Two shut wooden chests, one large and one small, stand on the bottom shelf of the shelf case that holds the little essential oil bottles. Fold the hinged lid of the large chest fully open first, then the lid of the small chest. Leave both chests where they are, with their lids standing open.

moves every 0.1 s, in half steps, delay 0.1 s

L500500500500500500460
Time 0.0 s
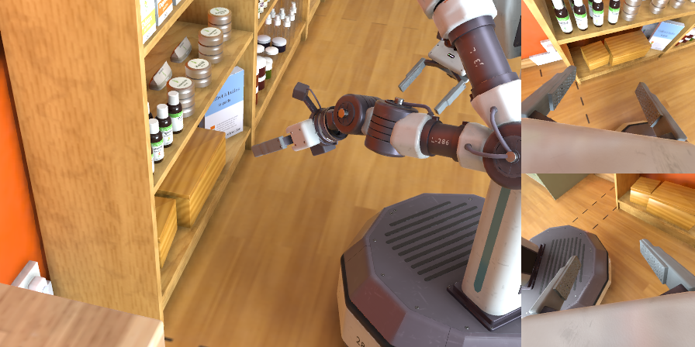C537 R599722625434558452439496579104e697642657 L513706553442562552572511568104e602653472

R501496503 L498502514509496492460
R504490508 L494504536521492480460
R504482514 L491508565531490464460
R504478520 L490514589537492451460
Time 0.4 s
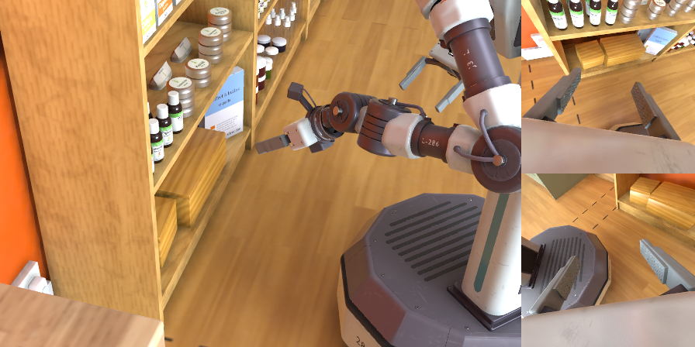C537 R600720626434558452439496579104e698641658 L513707560448563557569492572078e592656470

R505476523 L490516602533498445466
R507476523 L491516604521504448500
R505474523 L492516601508510456500
R505474523 L491516598499512466500
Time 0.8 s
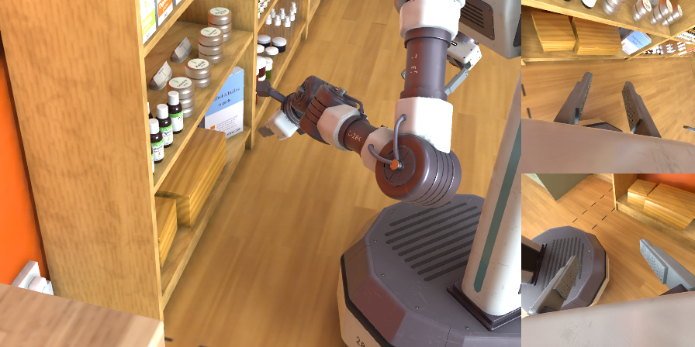C537 R601715631434558452439496579104e699637659 L511710582472567568561458567044e554661473

R507476523 L486516594488512479500
R507476523 L483516591480510491500
R507476523 L477516589475504505500
R507476523 L473516590474496515500e432542642
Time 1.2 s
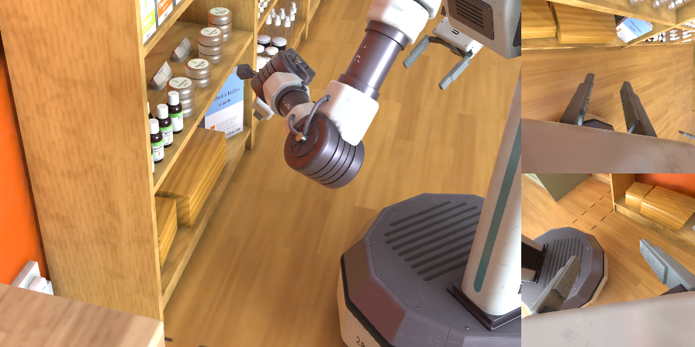C537 R602711636435559452439496579104e701633660 L507714601481577561561461569044e525665494

R506478521 L474512578478490522500
R506482515 L477506564484488524500
R504486512 L481504551488486523500e496520564
R505486510 L484504548491486522500e459488556
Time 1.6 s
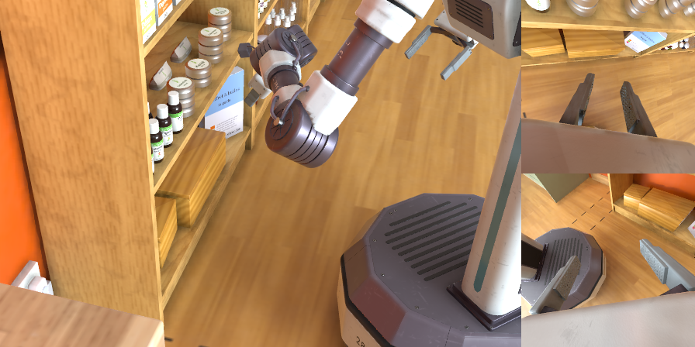C537 R603707640434559452439496579104e702630660 L502716616463579548560480578044e522673515

R503488509 L490502543493486521500e424458557
R502490507 L489500532496486518500
R502492507 L487502521499486516500
R503492505 L486502518501486517500
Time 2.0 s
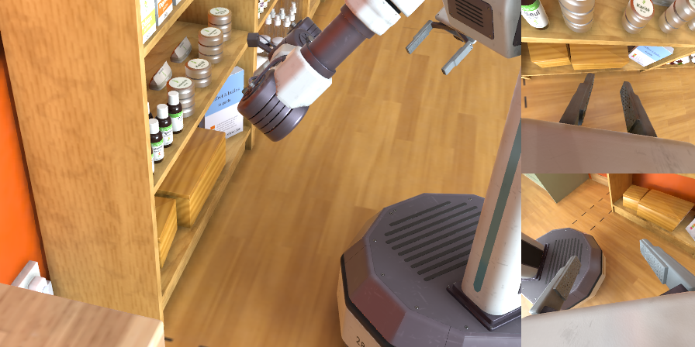C537 R604705642434558452439496579104e703629661 L499717624448575541553491584044e506663528

R502492507 L487502519501486517500
R503492505 L489502522499486516500
R503492505 L492502525499486516500
R504488508 L489502534501480523500
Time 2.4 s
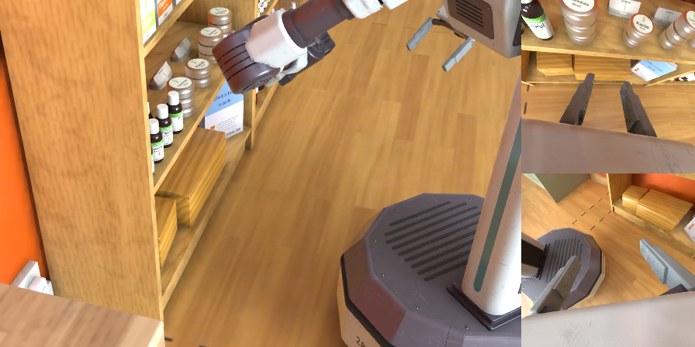C537 R604704643435558452439496579104e703628661 L496718628435568535545497590044e498653547

R503486511 L483498539503474528500
R501490509 L488494530504482520500
hold
hold
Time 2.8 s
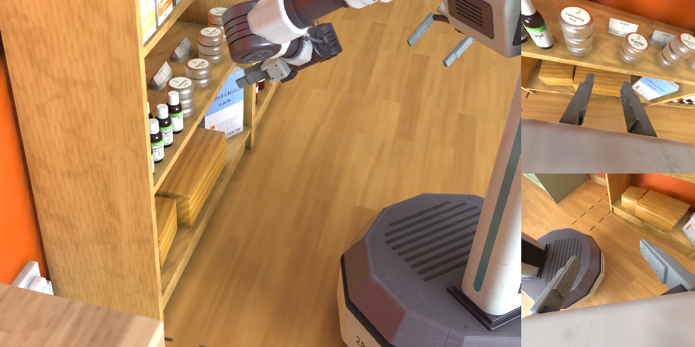C537 R605702645434558452439496579104e703627661 L493717634423557527533500594044e500651562

L501500498500500500500
hold
hold
R501500498 L501500498
